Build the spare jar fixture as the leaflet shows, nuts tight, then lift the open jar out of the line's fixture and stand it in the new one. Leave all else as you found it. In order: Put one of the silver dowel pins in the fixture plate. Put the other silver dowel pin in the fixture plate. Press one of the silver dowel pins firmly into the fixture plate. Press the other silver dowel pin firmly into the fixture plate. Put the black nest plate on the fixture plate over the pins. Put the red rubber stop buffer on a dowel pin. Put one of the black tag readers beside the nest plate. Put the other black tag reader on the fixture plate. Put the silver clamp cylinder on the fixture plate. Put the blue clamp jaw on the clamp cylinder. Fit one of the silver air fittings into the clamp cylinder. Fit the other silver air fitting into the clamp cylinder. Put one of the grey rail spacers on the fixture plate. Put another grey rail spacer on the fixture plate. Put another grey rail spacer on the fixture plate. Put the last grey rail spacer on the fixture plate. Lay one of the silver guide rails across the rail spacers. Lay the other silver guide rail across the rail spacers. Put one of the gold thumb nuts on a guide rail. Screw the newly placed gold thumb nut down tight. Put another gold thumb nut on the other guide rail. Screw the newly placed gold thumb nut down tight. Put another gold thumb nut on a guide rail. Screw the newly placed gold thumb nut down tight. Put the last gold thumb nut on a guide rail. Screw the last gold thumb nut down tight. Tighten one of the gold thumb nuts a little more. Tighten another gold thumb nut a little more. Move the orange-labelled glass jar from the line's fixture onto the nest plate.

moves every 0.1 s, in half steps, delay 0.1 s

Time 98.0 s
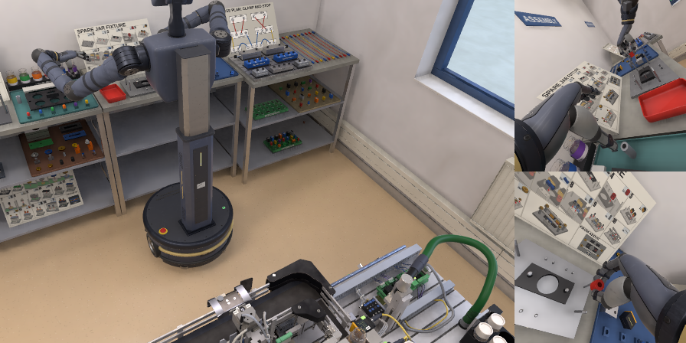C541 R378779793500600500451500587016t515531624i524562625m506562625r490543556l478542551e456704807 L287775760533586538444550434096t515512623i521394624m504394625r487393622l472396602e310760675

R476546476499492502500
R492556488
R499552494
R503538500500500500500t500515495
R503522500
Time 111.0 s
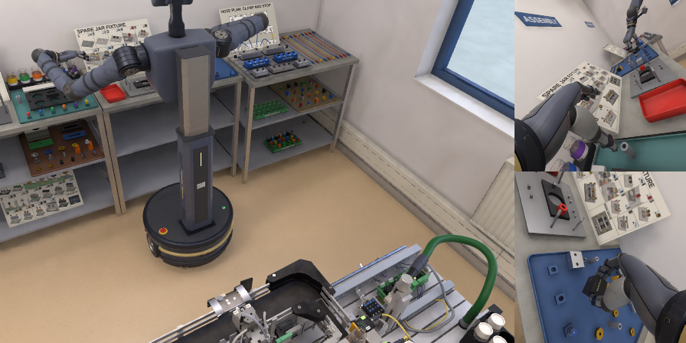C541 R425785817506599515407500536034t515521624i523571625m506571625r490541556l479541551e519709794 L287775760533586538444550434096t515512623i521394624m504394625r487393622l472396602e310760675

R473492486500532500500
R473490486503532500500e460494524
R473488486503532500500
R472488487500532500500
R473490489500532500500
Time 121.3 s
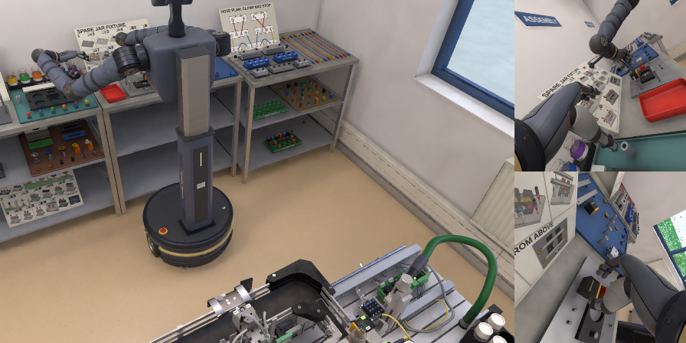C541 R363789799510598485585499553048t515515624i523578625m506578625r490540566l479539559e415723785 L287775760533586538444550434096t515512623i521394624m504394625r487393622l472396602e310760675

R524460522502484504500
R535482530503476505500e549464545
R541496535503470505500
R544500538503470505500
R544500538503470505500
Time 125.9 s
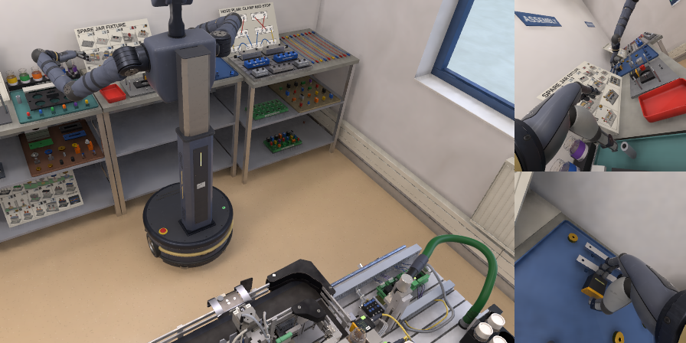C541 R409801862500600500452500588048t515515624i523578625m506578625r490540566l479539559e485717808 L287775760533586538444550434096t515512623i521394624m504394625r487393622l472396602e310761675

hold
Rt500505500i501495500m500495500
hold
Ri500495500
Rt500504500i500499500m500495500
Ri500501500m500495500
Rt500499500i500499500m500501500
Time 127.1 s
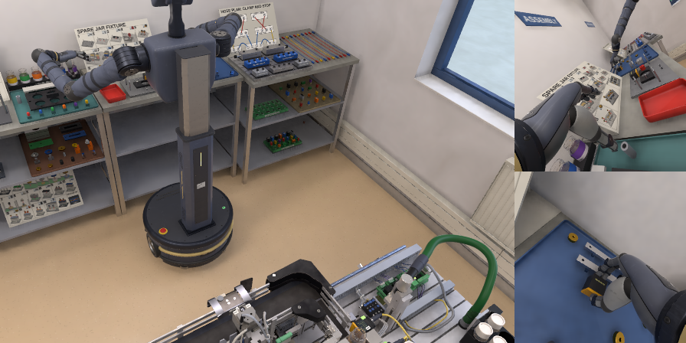C541 R409801862500600500452500588035t515522624i524572625m507572625r490540563l479539557e485717808 L287775760533586538444550434096t515512623i521394624m504394625r487393622l472396602e310761675

Rr500500497
Rr500500497l500500498
Rr500500497l500500498
hold
R501490498
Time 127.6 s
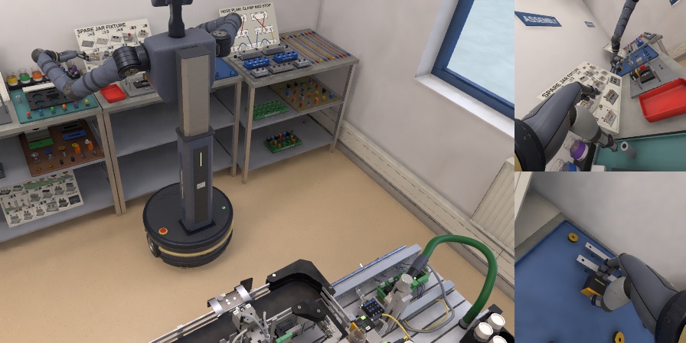C541 R409801862500600500452500588035t515522624i524572625m506572625r491540559l479539553e485717808 L287775760533586538444550434096t515512623i521394624m504394625r487393622l472396602e310761675

R500472497r500501498l500501498
R498452496
R498434493
R493432484500498500500r499501499l500501499
R483444463
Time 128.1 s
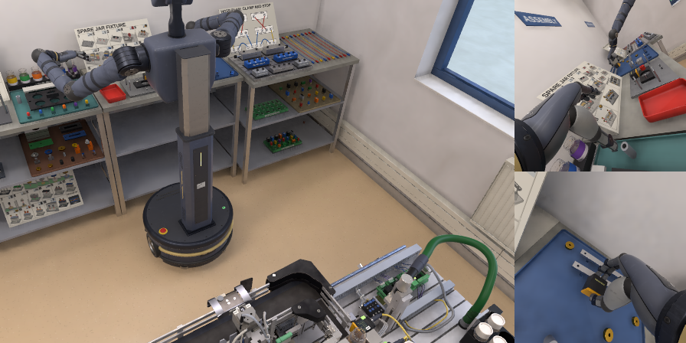C541 R408788860500600500451500587035t515522624i524572625m506572625r490541557l479541551e489710807 L287775760533586538444550434096t515512623i521394624m504394625r487393622l472396602e310761675

R476460444500498500500
R473470432500496500500t501522494r500502499l500501500
R471476425e496478499
R470480422498496499500
R467482422
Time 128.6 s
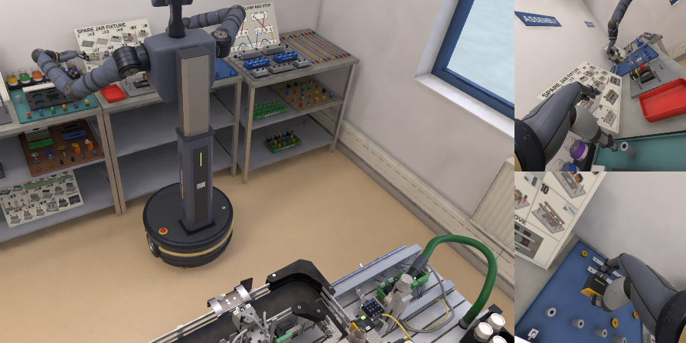C541 R401780842500600500449500586034t515522624i524572625m506572625r490543556l478542551e489705807 L287775760533586538444550434096t515512623i521394624m504394625r487393622l472396602e310761675

R463484424500496500500
R457486426
R451490430
R445496435
R438500443
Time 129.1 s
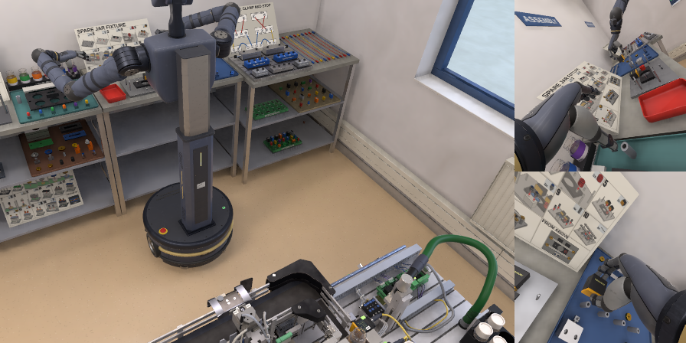C541 R388777822500600501447499585034t515522624i524572625m506572625r490543556l478542551e479704808 L287775760533586538444550434096t515512623i521394624m504394625r487393622l472396602e310761675

R436500446498498499500
R437500444
R440500441
R441500439
R440500441
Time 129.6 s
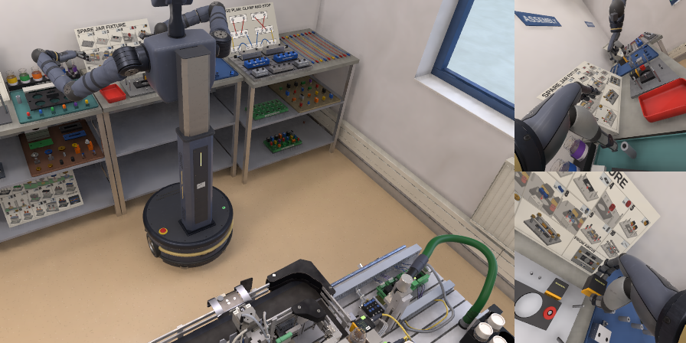C541 R371777806500600500447500585034t515522624i524572625m506572625r490543556l478542551e459704807 L287775760533586538444550434096t515512623i521394624m504394625r487393622l472396602e310761675

R437502441
R437506441
R441510442
R451522453500500503500
R465544470
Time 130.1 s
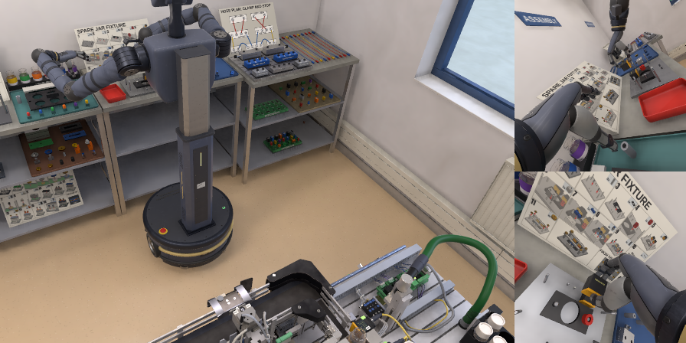C541 R354780791500600500447500585034t515522624i524572625m506572625r490543556l478542551e439708802 L287775760533586538444550434096t515512623i521394624m504394625r487393622l472396602e310761675

R481560482
R490562490500500500500
R497550495
R500536497
R500520500
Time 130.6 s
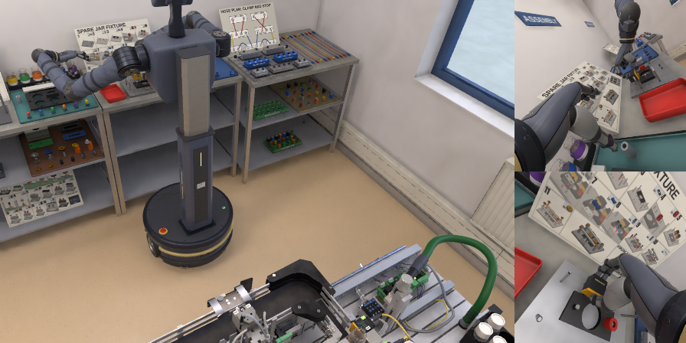C541 R351794788500600500447500585034t515522624i524572625m506572625r490543556l478542551e433717799 L287775760533586538444550434096t515512623i521394624m504394625r487393622l472396602e310761675

hold
hold
R500500500
R499500502
R497500503499500502500
R497500503
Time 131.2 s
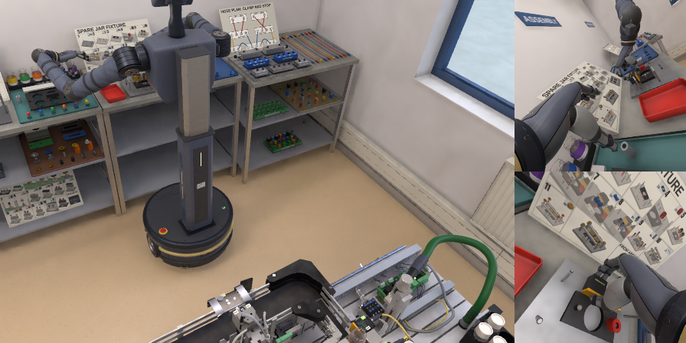C541 R351795788499600500447500585034t515522624i524572625m506572625r490543556l478542551e433717799 L287775760533586538444550434096t515512623i521394624m504394625r487393622l472396602e310761675

hold
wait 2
R500500500t503522494
R500504500
R500508500
R501510498
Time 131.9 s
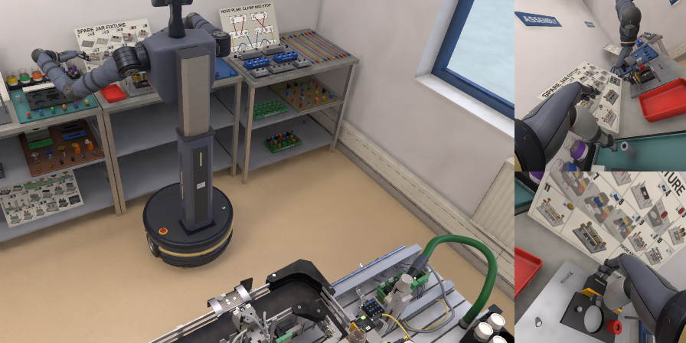C541 R351796788499600499447500585034t515522624i524572625m506572625r490543556l478542551e433718799 L287775760533586538444550434096t515512623i521394624m504394625r487393622l472396602e310761675

R498510499
R500506500
R500504500
R500506500
R500506500
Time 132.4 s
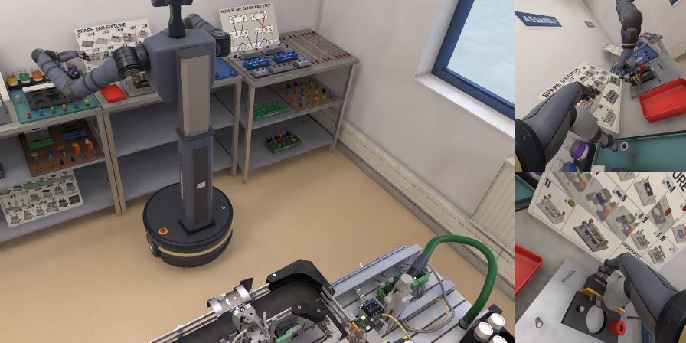C541 R350798788499600499447500585034t515522624i524572625m506572625r490543556l478542551e433719799 L287775760533586538444550434096t515512623i521394624m504394625r487393622l472396602e310761675

R500506500
R500508500
R500510500
R502512501
hold
hold
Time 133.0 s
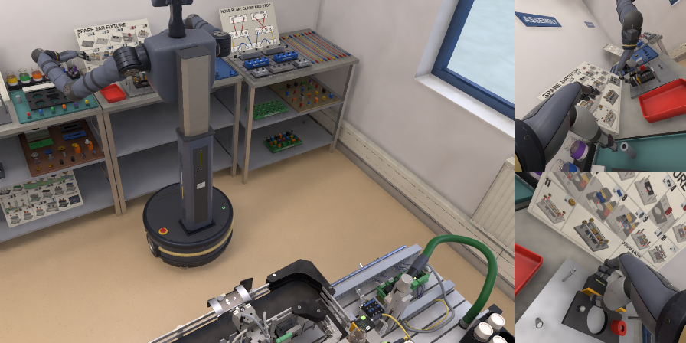C541 R350799788499600500447500585034t515522624i524571625m506571625r490543556l478542551e433720799 L287775759533586538444550434096t515512623i521394624m504394625r487393622l472396602e310761675

R502508501
R502504501
R502502501
R500500500t501517496i499491498m500493498
Rt500506499i500497499m500497499
R500500500t500499500i500501500m500501500
Rt500498500i500502500m500502500
Rt500497500i500503500m500503500
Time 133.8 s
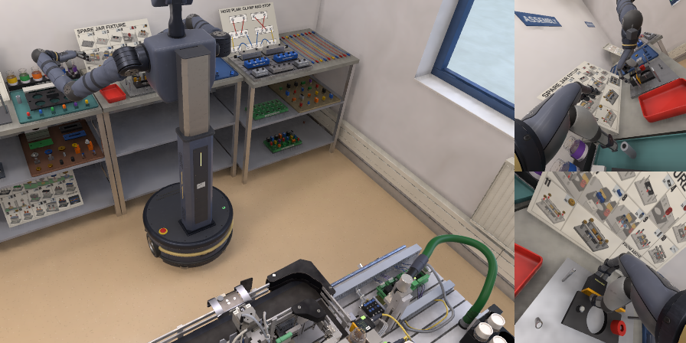C541 R350798788499600499447500585038t515520624i524573625m506573625r490543556l478542551e433719799 L287775760533586538444550434096t515512623i521394624m504394625r487393622l472396602e310761675

Rt500496500i500504500m500504500
Rm500503500
Rr500499502l500499501
Rm500501500r500498506l501498505
Rr500499505l500499503
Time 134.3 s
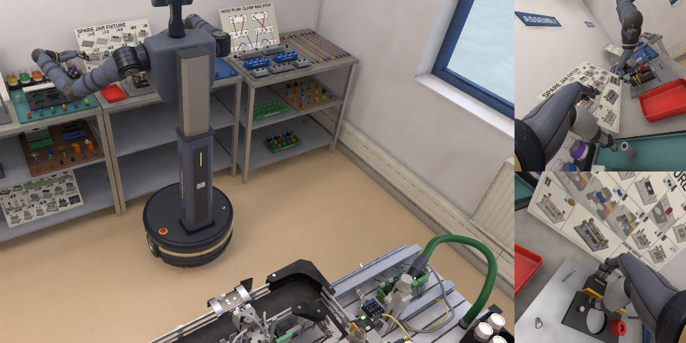C541 R351799788499600499447500585046t515516624i524577625m506577625r490542558l478541552e433719799 L287775760533586538444550434096t515512623i521394624m504394625r487393622l472396602e310761675

Rr500499503l501498506
Rr500500502l500499504
Rr500500502
R502496501r500500502l500500502
R502482501r500500502
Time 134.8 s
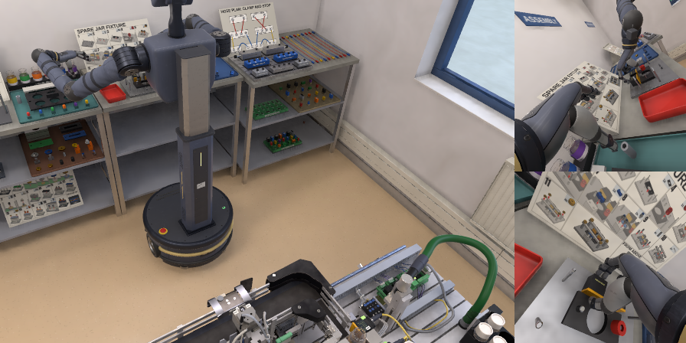C541 R351798789499600499447500585046t515516624i524577625m506577625r490541563l478539558e433719799 L287775760533586538444550434096t515512623i521394624m504394625r487393622l472396602e310761675

R500464500r500500502
R502440501r500500502
R505426504498502499500
R512434504498510499500r500499501
R522456505500516500500r500499501
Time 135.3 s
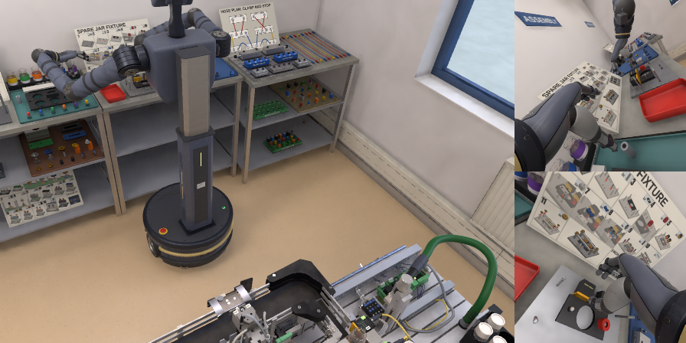C541 R352783789499600499450501586046t515516624i524577625m506577625r490541565l479539559e436710800 L287775760533586538444550434096t515512623i521394624m504394625r487393622l472396602e310761675

R529476508500524500500
R534492509500530500500t500496500i500505500m500505500
R535500510500530500500t500494500i500506500m500506500
R535502510500530497500
R537502512500532497500t500497500
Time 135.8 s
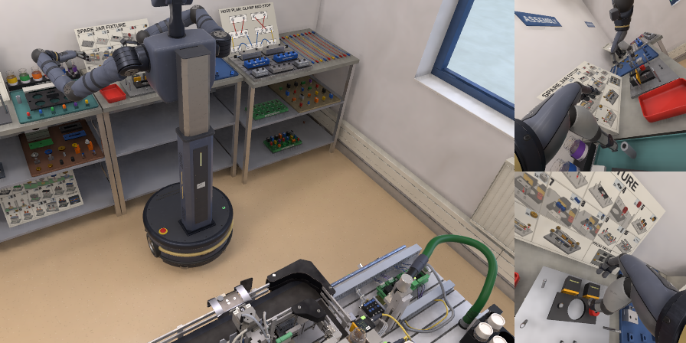C541 R361780792499600499474501597056t515511624i524582625m506582625r490540566l479539559e438709801 L287775760533586538444550434096t515512623i521394624m504394625r487393622l472396602e310761675

R537500512500532500500i500501500
R536500513500530500500
R534500512501530498500
R537498512500532497500
R537496512498532499500
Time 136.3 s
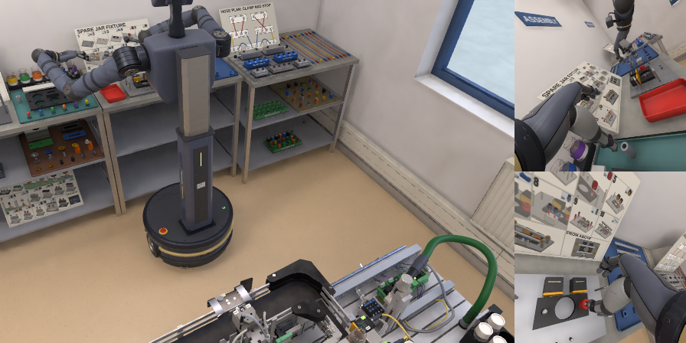C541 R371780795499600500504500600058t515510624i524583625m506583625r490540566l479539559e441709802 L287775760533586538444550434096t515512623i521394624m504394625r487393622l472396602e310761675

R536498513500532500500
R537500515501530498500
R538498513501530498500e512496504
R537498512498532499500e510484503
R537500512498532499500e509478502
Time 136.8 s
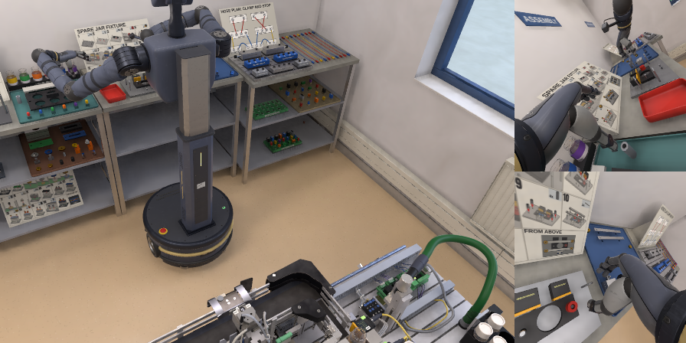C541 R381779799499600500534501594058t515510624i524583625m506583625r490540566l479539559e444709804 L287775760533586538444550434096t515512623i521394624m504394625r487393622l472396602e310761675

R537504512500530500500e507476501
R538504513501530498500e506474499
R539502516500532497500e507474501
R539506516500532500500e512478502
R539510519500530500500
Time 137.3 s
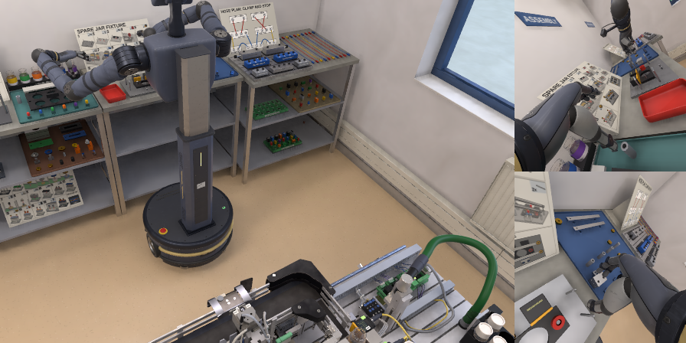C541 R392781803499600500561500580058t515510624i524583625m506583625r490540566l479539559e447702804 L287775760533586538444550434096t515512623i521394624m504394625r487393622l472396602e310760675

R539512519498530499500
R537512517498532499500
R539512519500532500500
R539512519500530500500
R539514516501530498500
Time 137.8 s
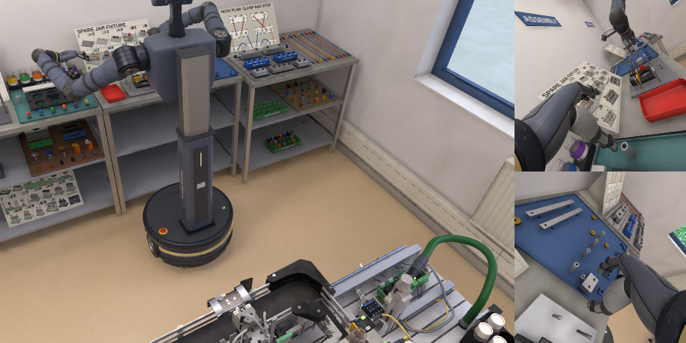C541 R402784808499600500581501558058t515510624i524583625m506583625r490540566l479539559e454705806 L287775760533586538444550434096t515512623i521394624m504394625r487393622l472396602e310760675

R536518513501528498500
R524528512500520500500
R512540507500510500500
R504540501
R500530497
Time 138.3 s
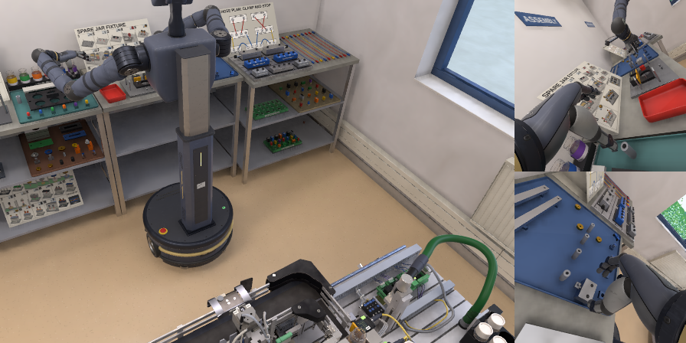C541 R408792811500600500590500545058t515510624i524583625m506583625r490540566l479539559e456710807 L287775760533586538444550434096t515512623i521394624m504394625r487393622l472396602e310760675

hold
R501504498
hold
hold
R500502500
R500508500
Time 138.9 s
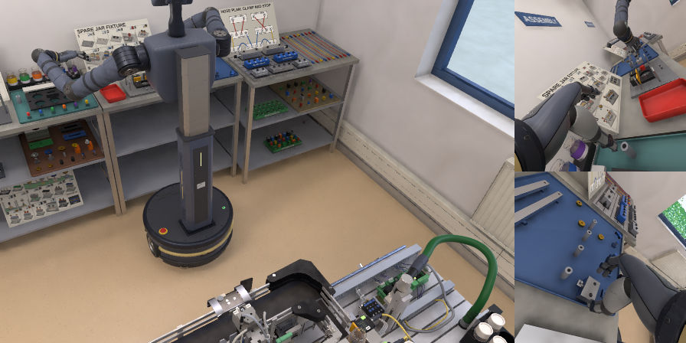C541 R408795810500600500589500545058t515510624i524583625m506583625r490540566l479539559e455712807 L287775760533586538444550434096t515512623i521394624m504394625r487393622l472396602e310760675

R499516502
R497520500
R496520499
R496518499
R497514500
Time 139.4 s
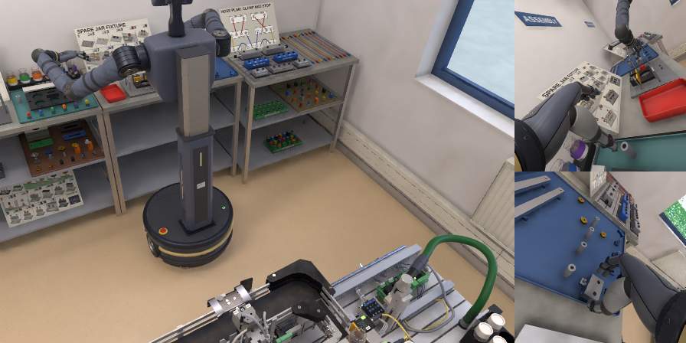C541 R407799810500600500589500545058t515510624i524583625m506583625r490540566l479539559e454715807 L287775760533586538444550434096t515512623i521394624m504394625r487393622l472396602e310760675

R500512500
R500508500
R499506502
hold
hold
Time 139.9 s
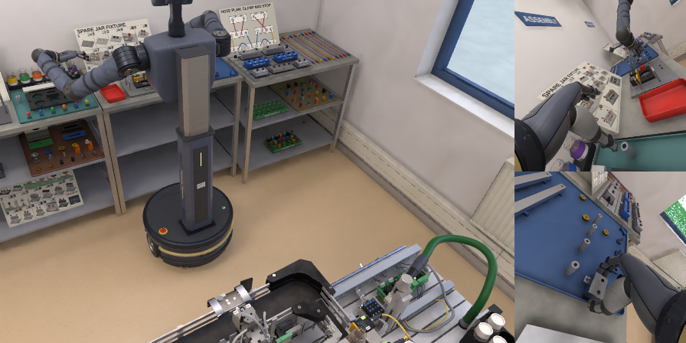C541 R407802811500600500589500545058t515510624i524583625m506583625r490540566l479539559e453716806 L287775760533586538444550434096t515512623i521394624m504394625r487393622l472396602e310760675

hold
Rt500506500i500495500m500495500
hold
Ri500495500
Rt500504500i500495500m500495500
Rt500504500i500498500m501500500
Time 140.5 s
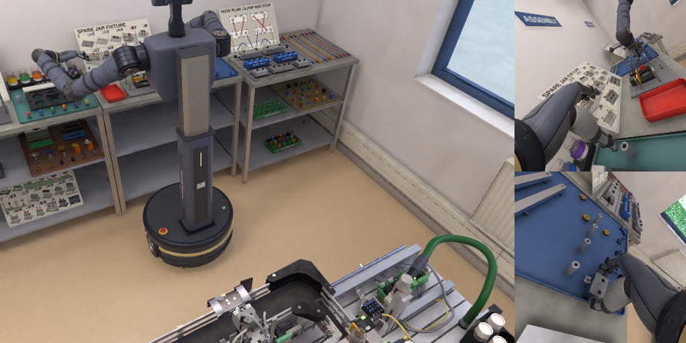C541 R407802811500600500589500545046t515516624i524577625m506577625r490540566l479539559e453716806 L287775760533586538444550434096t515512623i521394624m504394625r487393622l472396602e310760675

Ri500501500m500501500
Rt500505500i499497500m500498500
Rt501514498i499492499m500492499r500501498l500500498
Rt502523495i499487498m500487497r500500497l501500497
Rt502525494i499487498
Rt502526493i499485497m499486496r500500497l501501497
Rr500500497
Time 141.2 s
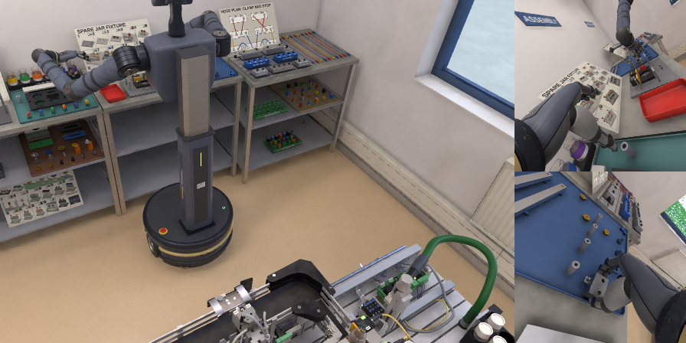C541 R407802811500600500589500545042t515519624i524576625m506576625r490540563l479539556e453716806 L287775760533586538444550434096t515512623i521394624m504394625r487393622l472396602e310760675

Rl500500498
Rr500500497l500500498
hold
R498490499r500501497l500501498
R498476499
R498454499
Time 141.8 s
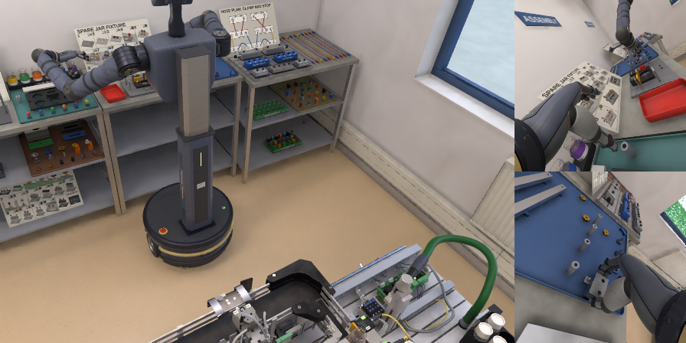C541 R407800810500600500589500545042t515519624i524576625m506576625r490541558l479541552e453715807 L287775760533586538444550434096t515512623i521394624m504394625r487393622l472396602e310760675

R500432500r499501498l500501499
R498420499e510450500
R497420495
R487434484500500500500e491442492
R474456469r500502499
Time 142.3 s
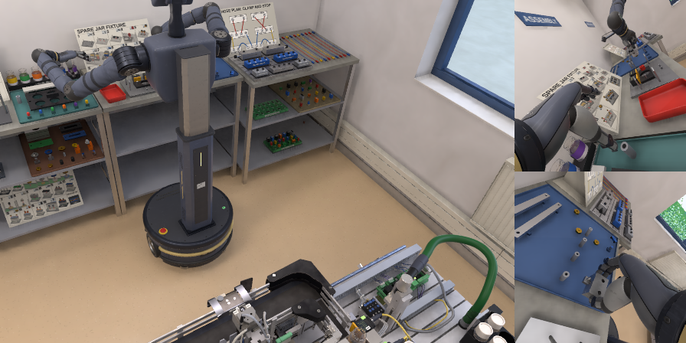C541 R405780809499600500589500545042t515519624i524576625m506576625r490542556l478542551e455702806 L287775760533586538444550434096t515512623i521394624m504394625r487393622l472396602e310760675

R464476453500498500500e455468482
R456490444500496500500e442470476
R449496439500496500500
R449498433500496500500
R450500434500496500500
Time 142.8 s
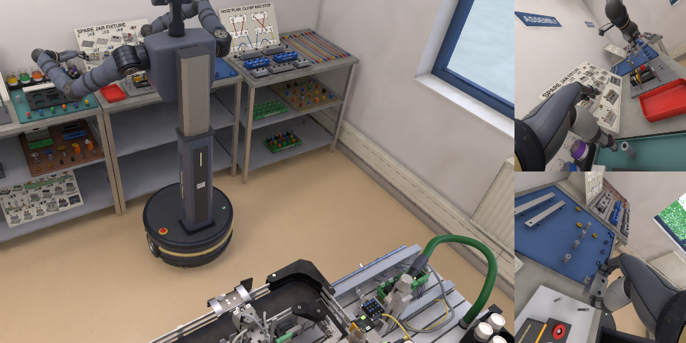C541 R393777793500600501588500548042t515519624i524576625m506576625r490543556l478542551e439697800 L287775760533586538444550434096t515512623i521394624m504394625r487393622l472396602e310760675

R448498437499496502500
R448498437499496502500e441504465
R449500436500494500500
R452502438e450532473
R457506445499496502500e461556481
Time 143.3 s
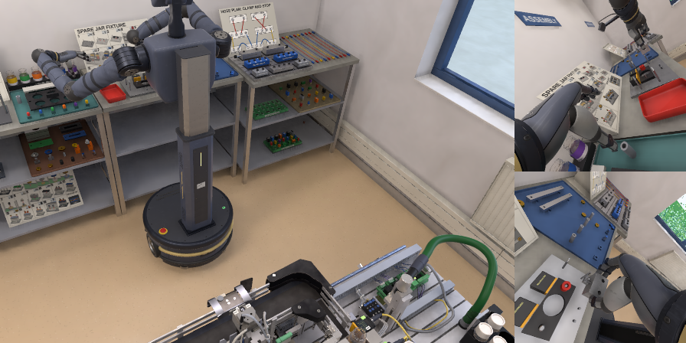C541 R378777776500600501586500551042t515519624i524576625m506576625r490543556l478542551e423701792 L287775759533586538444550434096t515512623i521394624m504394625r487393622l472396602e310760675

R468524456e471568485
R478546470500498500500e480580486 Le500500500
R485556483e488584490
R493560492e501582493
R500552497e507566495
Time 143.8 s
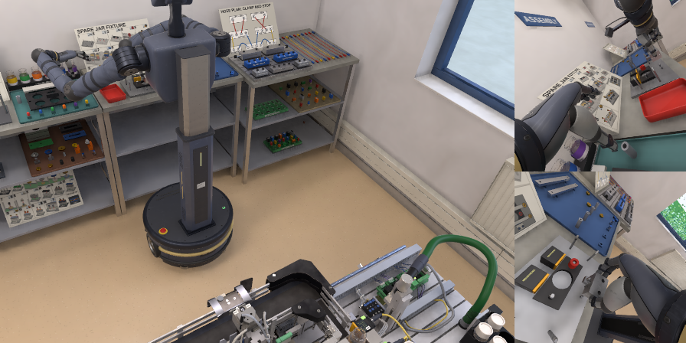C541 R372790768500600500585500553042t515519624i524576625m506576625r490543556l478542551e419723788 L287775760533586538444550434096t515512623i521394624m504394625r487393622l472396602e310760675

R501534498
R501520498
hold
hold
hold
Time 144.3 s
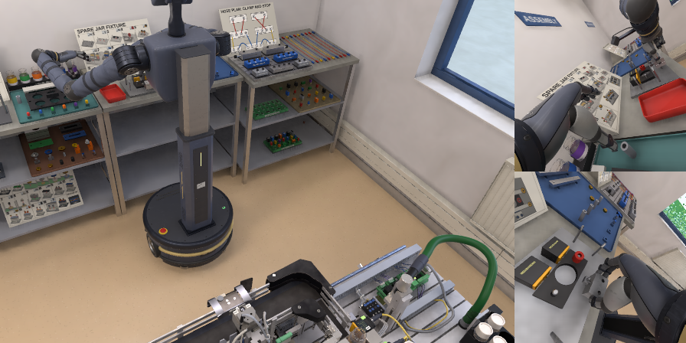C541 R372795768499600500585500553042t515519624i524576625m506576625r490543556l478542551e419727787 L287775760533586538444550434096t515512623i521394624m504394625r487393622l472396602e310760675

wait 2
R502502501
R500506503497500500500
R499506502
R499502502e503514500
R500500500500498500500
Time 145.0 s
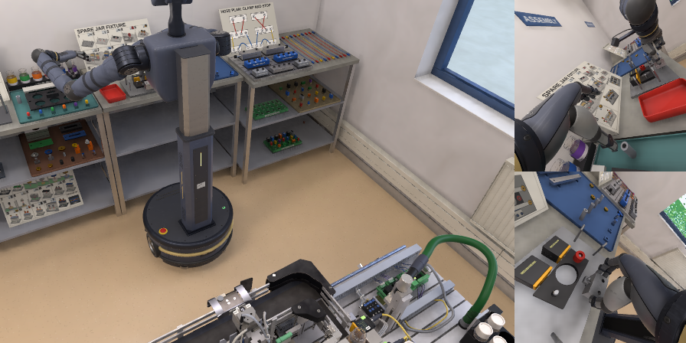C541 R372796768499600499585501553042t515519624i524576625m506576625r490543556l478542551e419729787 L287775760533586538444550434096t515512623i521394624m504394625r487393622l472396602e310760675

hold
R500500500
hold
hold
R501504498
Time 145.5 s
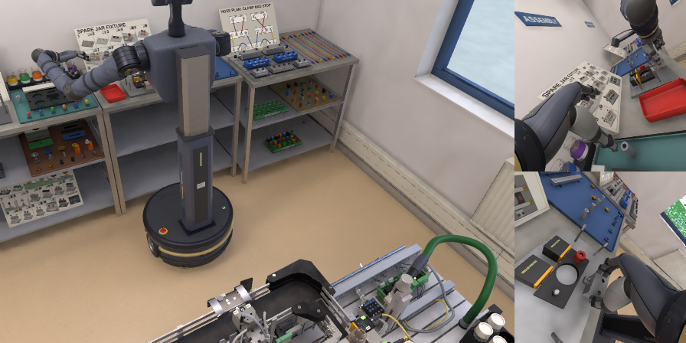C541 R372796769499600499585501553042t515519624i524576625m506576625r490543556l478542551e419729787 L287775760533586538444550434096t515512623i521394624m504394625r487393622l472396602e310760675

R501508498
R501508498
R503506500
R504506498t501526493m500487496
R503506497
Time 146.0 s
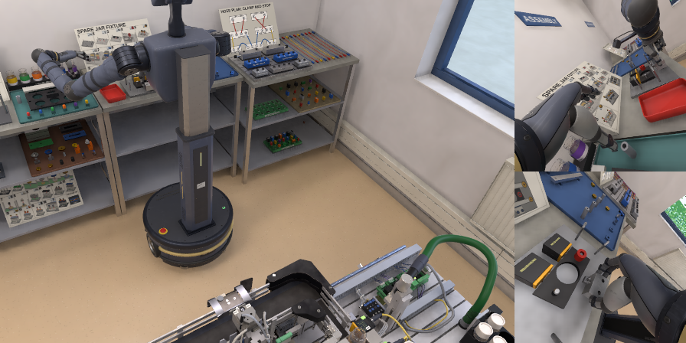C541 R373798768499600499585501553042t515519624i524576625m506576625r490543556l478542551e420730787 L287775760533586538444550434096t515512623i521394624m504394625r487393622l472396602e310760675

R503506497
R501508498
R503508497e503514497
R503510497
R504512498e505522497
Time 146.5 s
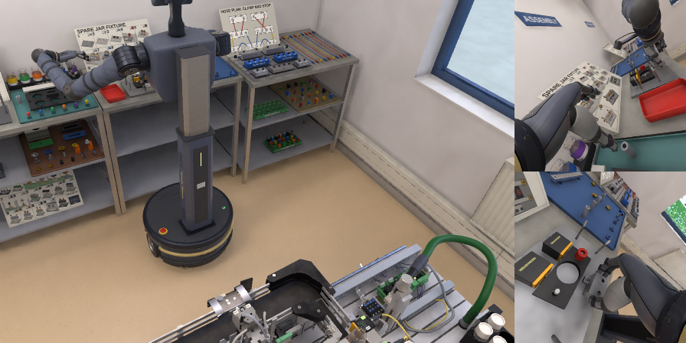C541 R373799768499600500585501553042t515518624i524576625m507576625r490543556l478542551e420732787 L287775760533586538444550434096t515512623i521394624m504394625r487393622l472396602e310760675

R500498500500500500500e500500500 L500500500
R501498498
hold
R501500498
hold
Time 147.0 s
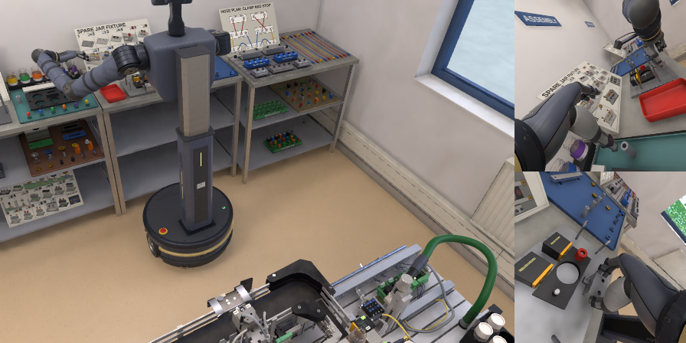C541 R373799769499600500585501553042t515518624i524575625m506575625r490543556l478542551e420732787 L287775760533586538444550434096t515512623i521394624m504394625r487393622l472396602e310760675

hold
Rt501523495i499489498m500489497
R501500496498500499500t500509498i499495499m500496499
Rt500499500i500501500m500501500
Rt500498500i500502500m500502500
R501500498t499497500i500503500m500503500
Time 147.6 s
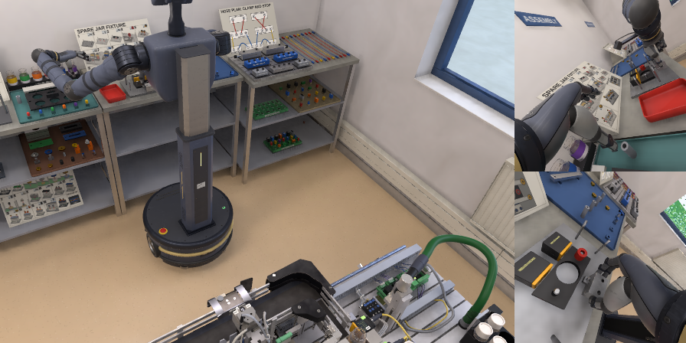C541 R373799768500600499585500553045t516517624i524577625m507577625r490543556l478542551e420732787 L287775760533586538444550434096t515512623i521394624m504394625r487393622l472396602e310760675

Rt499496500i500504500m500504500
R500500500t500493500i500506500m500506500r500498504l500499502
Rt500495500i500504500m499504500r500499503l500498505
Rr500498507l500499504
Rr500500504
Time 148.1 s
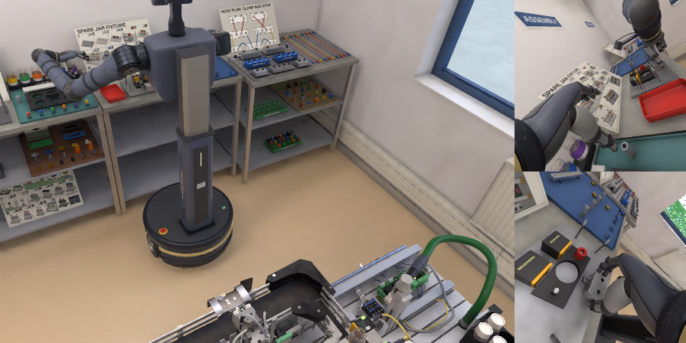C541 R373799768500600499585501553058t515510624i524583625m506583625r490542559l478540554e420732787 L287775760533586538444550434096t515512623i521394624m504394625r487393622l472396602e310760675

Rr500500504l500500502
Ri499500500r500500502
Rr500500502
Rt500501500r500500502l501500502
Rr500500502
Rr500499501
R501484498r500499501l500499501
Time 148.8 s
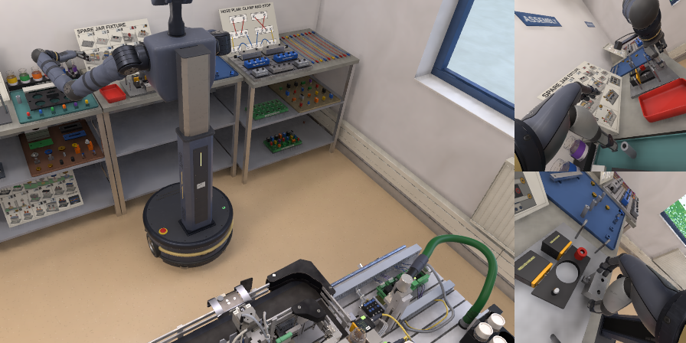C541 R373799768500600499585501553058t515510624i523583625m506583625r490541565l479540559e420732787 L287775760533586538444550434096t515512623i521394624m504394625r487393622l472396602e310760675

R501464498
R502440501e498452512
R505422504502500501500e499426514
R516424513502502501500e509424520
R532442521500504500500e523426526
